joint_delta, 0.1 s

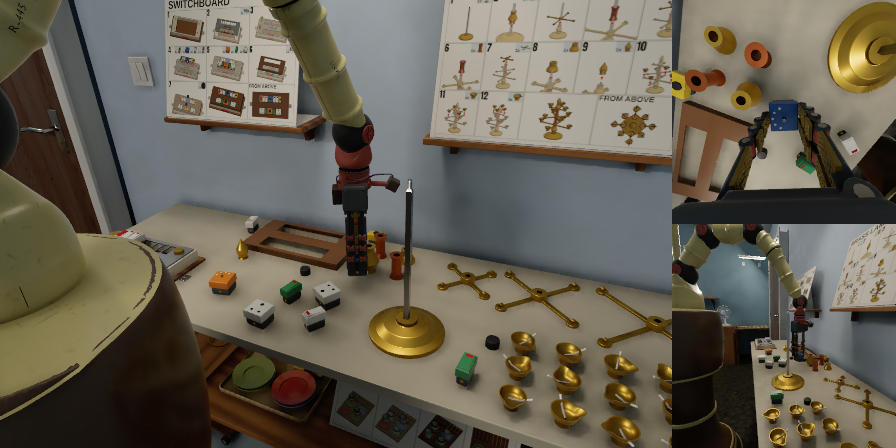R joints 25 38 36 76 0 29 -130, 584 -252 88, 0 0 -100, -97 -26 0, 44. Torso joints 342. Base. Camera -246 -476 593, 85 28 -45, 28 -96 -5

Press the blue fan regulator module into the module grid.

R501496499503500503499491 B500500500
